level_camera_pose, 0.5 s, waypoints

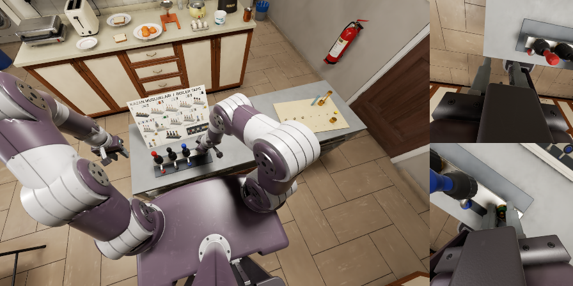R -81 793 382, -34 92 19, 49 0 87, 19. L -416 652 278, 0 100 0, 96 0 27, 37. Base. Camera 1719, 0 89 46, 100 0 0
R480698346466592519549500587019 L396663319500600500596500527037 B500500500

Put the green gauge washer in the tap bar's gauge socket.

R480700346465592520549500587016
